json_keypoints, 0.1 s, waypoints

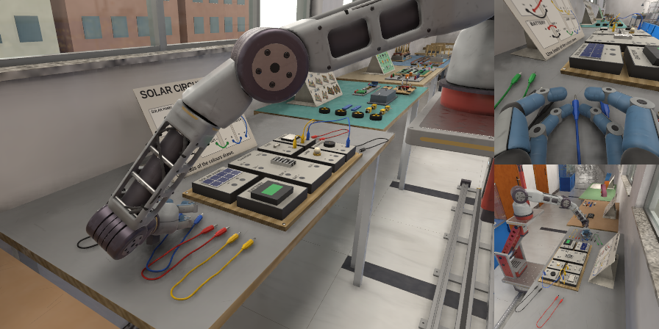R 682 225 26, 29 -89 -35, -95 -32 0, 22, tips 18 -20 130, 18 18 128, -18 10 145, -18 -13 145. Base. Camera 128 772 451, 51 -78 -37, -84 -54 -1
{"arm": {"points": [647.0, 331.5, 68.9, 702.2, 231.6, 26.3, 662.4, 218.4, 26.4], "thumb": [18.4, -19.8, 130.5], "index": [18.4, 18.2, 127.9], "middle": [-18.4, 10.0, 144.8], "ring": [-18.4, -13.4, 145.4]}, "base": [0.0, 0.0, 0.000]}

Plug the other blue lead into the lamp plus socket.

{"arm": {"points": [646.6, 331.7, 92.9, 700.9, 231.6, 49.8, 661.4, 218.6, 50.2], "thumb": [18.4, -20.5, 130.3], "index": [18.4, 17.4, 127.9], "middle": [-18.4, 0.9, 141.8], "ring": [-20.4, -3.2, 141.5]}, "base": [0.0, -0.7, 0.000]}
